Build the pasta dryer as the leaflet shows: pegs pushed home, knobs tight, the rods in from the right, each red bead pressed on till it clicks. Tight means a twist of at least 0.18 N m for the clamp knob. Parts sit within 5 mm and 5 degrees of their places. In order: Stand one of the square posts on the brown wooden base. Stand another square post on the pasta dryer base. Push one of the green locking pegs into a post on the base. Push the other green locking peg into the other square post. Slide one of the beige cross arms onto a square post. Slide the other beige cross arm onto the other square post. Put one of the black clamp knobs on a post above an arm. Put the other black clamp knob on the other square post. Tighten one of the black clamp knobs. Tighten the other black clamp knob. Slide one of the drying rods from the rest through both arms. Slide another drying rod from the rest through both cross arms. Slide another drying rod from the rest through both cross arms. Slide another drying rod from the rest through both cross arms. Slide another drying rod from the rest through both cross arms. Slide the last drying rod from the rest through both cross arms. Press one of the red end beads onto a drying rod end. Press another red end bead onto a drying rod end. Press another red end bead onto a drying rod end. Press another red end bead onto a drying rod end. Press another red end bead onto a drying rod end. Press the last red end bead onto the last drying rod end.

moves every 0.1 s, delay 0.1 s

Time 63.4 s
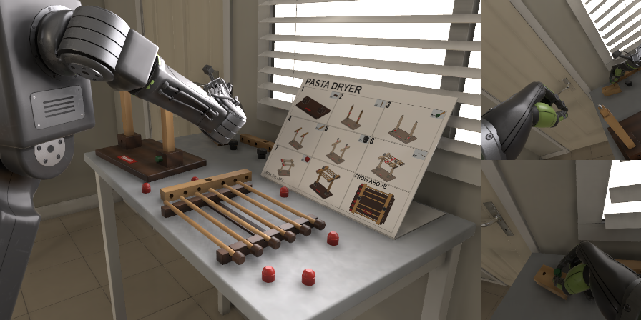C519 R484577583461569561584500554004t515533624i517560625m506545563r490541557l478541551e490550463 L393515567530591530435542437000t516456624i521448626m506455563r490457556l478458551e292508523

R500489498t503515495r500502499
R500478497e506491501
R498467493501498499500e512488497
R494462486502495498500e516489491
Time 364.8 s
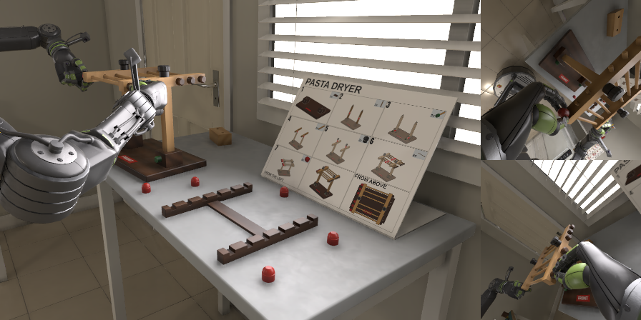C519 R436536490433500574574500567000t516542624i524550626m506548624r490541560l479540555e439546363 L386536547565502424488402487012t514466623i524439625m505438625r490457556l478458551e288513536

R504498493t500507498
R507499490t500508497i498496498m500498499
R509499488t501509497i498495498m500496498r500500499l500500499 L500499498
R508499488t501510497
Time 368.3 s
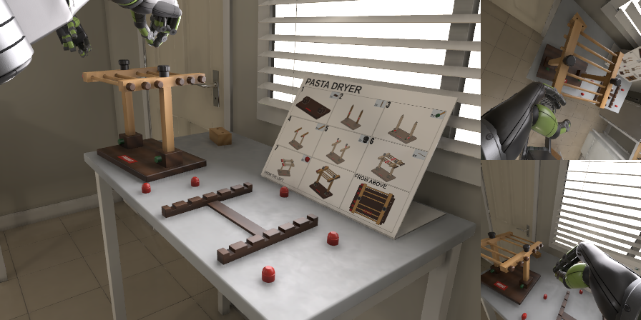C519 R458508449491585552562464570000t515546623i523551626m505549624r490543556l478542551e441501334 L391509536534539414472417451030t515475624i524430625m506430625r490460564l478460558e302501538

R510512474488503477500 L543476476517510499500r500500502
R508514476489503480500 L544476480516509499500
R505511481491502485500 L543476483515508499500l501500501
R503508488494501490500 L540480486514507499500
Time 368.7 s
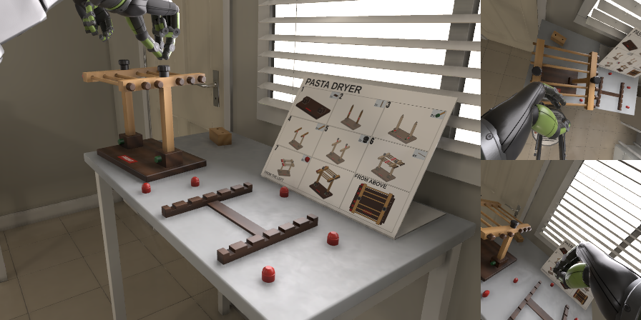C519 R463514438519591537553458574000t515546623i523551626m505549624r490543556l478542551e437502328 L410500527522559422463432437030t515475624i524430625m506430625r490460566l478461559e323491535

R501504494497500495500 L530485489511506499500
L519490493507503499500
L508494497504501499500
hold
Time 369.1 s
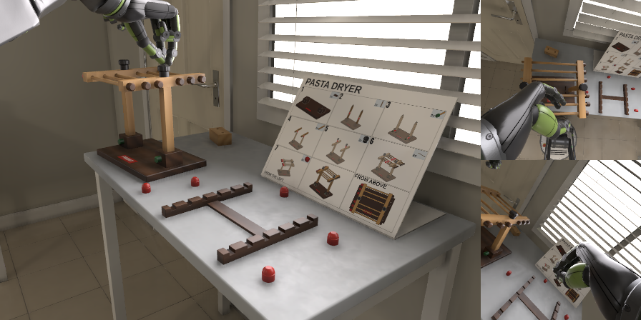C519 R464515437523591535551458575000t515546623i523551626m505549624r490543556l478542551e437502327 L420495524518568429459440432030t515475624i524430625m506430625r490460566l479460559e334486530

hold
hold
L499499500
hold
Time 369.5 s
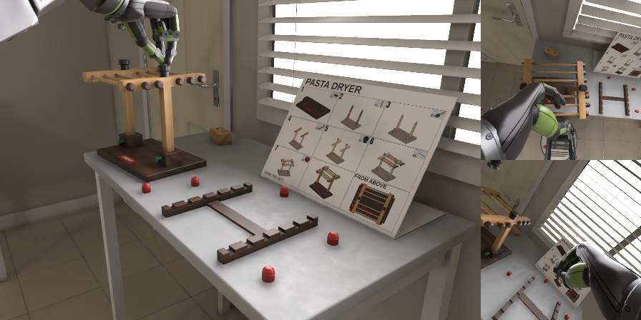C519 R463515437523591535551458575000t515546623i523551626m505549624r490543556l478542551e437502327 L419495525518568429458440432030t515475624i524430625m506430625r490460566l479460559e333486530

R499499501
hold
hold
R498499500
hold
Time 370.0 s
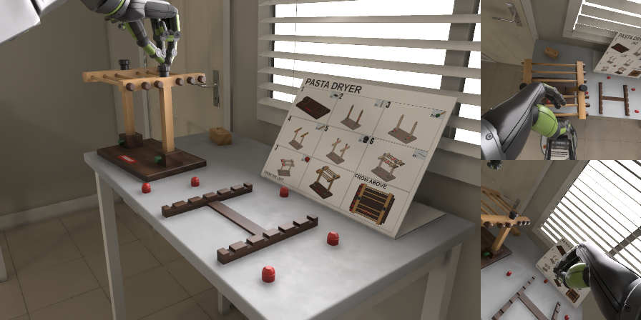C519 R463515437523591535551458575000t515546623i523551626m505549624r490543556l478542551e437502327 L420495525518568429458440432030t515475624i524430625m506430625r490460566l479460559e333486530

hold
B502499497
B509495489
B519489476
B528482464
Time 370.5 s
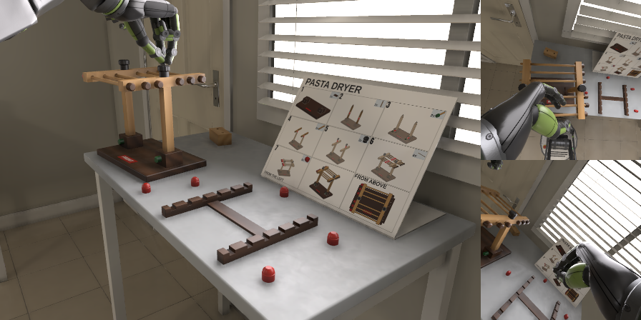C519 R465514435525591535552458574000t515546623i523551626m505549624r490543556l478542551e439502324 L423495523517568429457440433030t515475624i524430625m506430625r490460566l479460559e342486531

B536477454
B542472446
B546469439
B549467436
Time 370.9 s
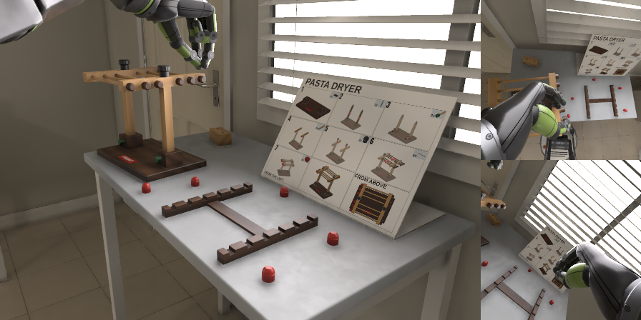C519 R489515415529591530563458565000t515546623i523551626m505549624r490543556l478542551e445502308 L460496508506568427447440440030t515475624i524430625m506430625r490460566l479460559e383486527

B549467435
B548468437
B544471442
B539474449
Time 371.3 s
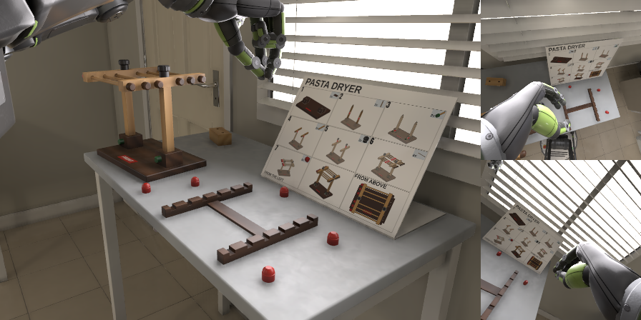C519 R513515384534591525574458552000t515546623i523551626m505549624r490543556l478542551e449502288 L503496481492568427437440451030t515475624i524430625m506430625r490460566l479460559e428486515

B532479457
B524485468
B515491481
hold
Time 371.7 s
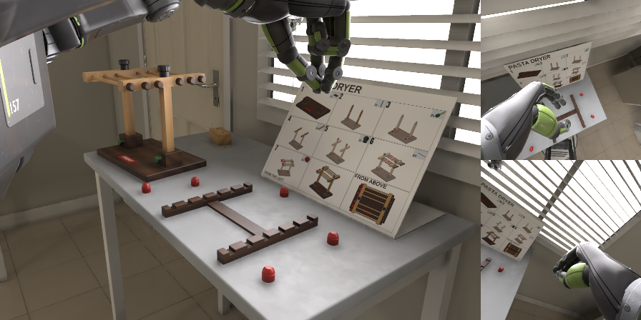C519 R524516362537591521580458543000t515546623i523551626m505549624r490543556l478542551e449502277 L525495459483568429432440458030t515475624i524430625m506430625r490460566l479460559e452486506

hold
hold
hold
hold
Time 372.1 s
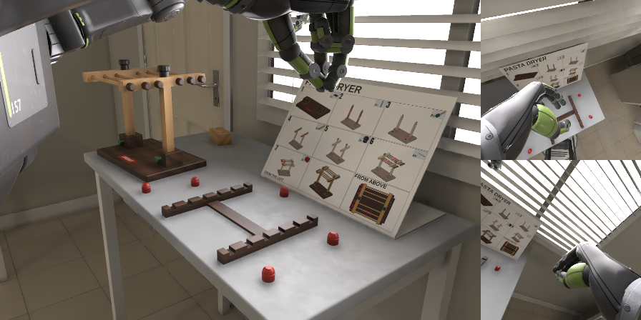C519 R522514362537591520580458543000t515546623i523551626m505549624r490543556l478542551e449502277 L524495460484568429431440459030t515475624i524430625m506430625r490460566l479460559e452486505

hold
hold
hold
hold
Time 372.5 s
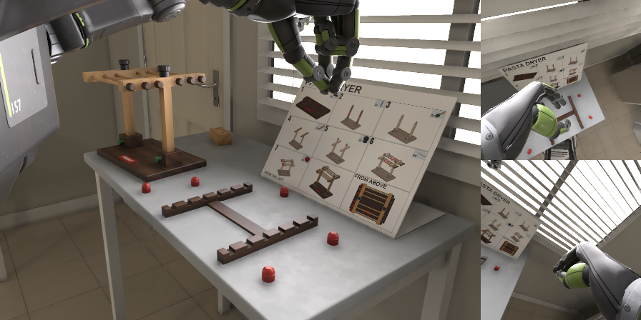C519 R524515362537591520580458543000t515546623i523551626m505549624r490543556l478542551e449502277 L526496459483568429431440459030t515475624i524430625m506430625r490460566l479460559e452486505

hold
L501508496502502499500t500504500i500496500m500497500
L504518490504504497500
R500500500 L506530484507506496500
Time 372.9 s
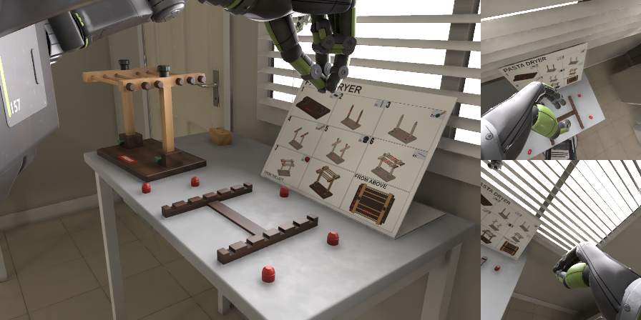C519 R523515362537591520580458543000t515546623i523551626m505549624r490543556l478542551e449502277 L526498458483570431430442459034t515477624i524428625m506428625r490460566l479460559e453487505

L508538480509507494500m500499500
L509543477510508493500
L509545476511509493500
L508545476511509493500e510512491
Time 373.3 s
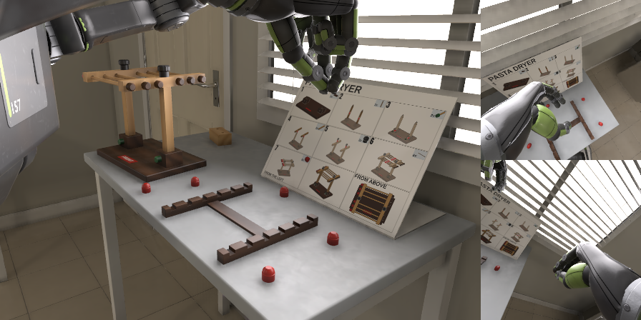C519 R524515362537591520580458543000t515546623i523551626m505549624r490543556l478542551e449502277 L530516450482580443421454460037t515479624i524426625m506427625r490460566l479460559e457494503

L508546476511509493500
L509545477510508493500
L509546476510508493500
L509546476511509493500
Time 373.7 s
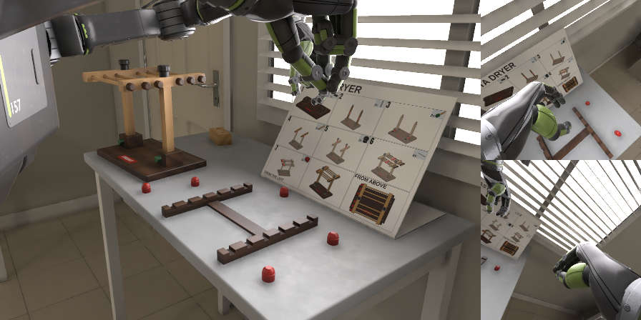C519 R524515362537591520580458543000t515546623i523551626m505549624r490543556l478542551e449502277 L535536440484590460412468465037t515479624i524426625m506427625r490460566l479460559e462500498

L509546476511509493500e514514479
L509546476510509493500
L508546477510509493500
L508547477511508493500
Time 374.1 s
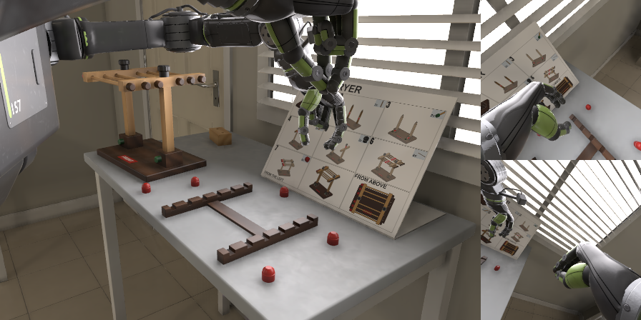C519 R524515362537591520580458543000t515546623i523551626m505549624r490543556l478542551e449503277 L540558430488597477405482474037t515479624i524426625m506427625r490460566l479460559e467508488

L508546477511508493500
L508544477510508493500e511518468
L507540480509508493500
L505531485507506495500
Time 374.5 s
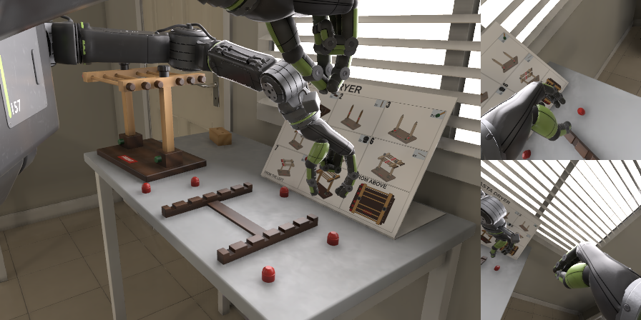C519 R524515362537591520580458543000t515546623i523551626m505549624r490543556l478542551e449502277 L544578420496600494401495485037t515479624i524426625m506427625r490460566l479460559e472516476

L503521491505504496500
L501508496
L499502500
hold
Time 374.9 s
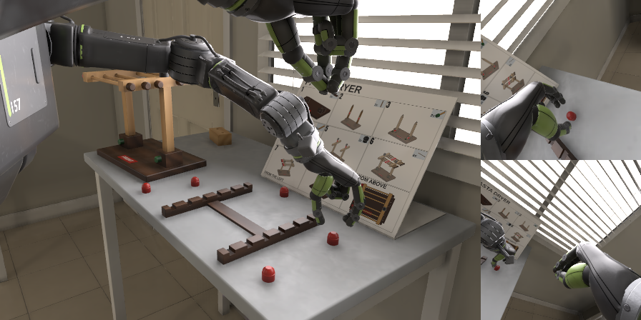C519 R524515362537591520580458543000t515546623i523551626m505549624r490543556l478542551e449502277 L546586416500600500400500490037t515479624i524426625m506427625r490460566l479460559e472519471

hold
hold
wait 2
L499499503
hold
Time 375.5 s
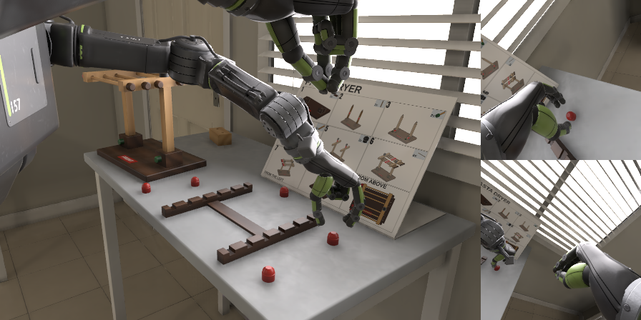C519 R524515362537591520580458543000t515546623i523551626m505549624r490543556l478542551e449502277 L546586416500600500400500490037t515479624i524426625m506427625r490460566l479460559e472519472

hold
hold
L499504501
L499510501
